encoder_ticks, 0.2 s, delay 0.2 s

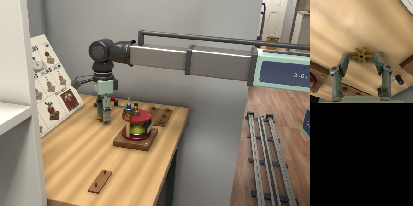R joints 10 90 161 161 0 -90 -41, 820 -133 24, 0 0 -100, 52 -86 0, 60. Torso joints 620. Base. Camera 557 847 466, 8 -93 -36, -99 -10 4
2159,3073,161,161,2048,1024,1583,60,620,0,0,2048

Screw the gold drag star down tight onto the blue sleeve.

2159,3067,161,161,2048,1030,1550,41,620,0,0,2048
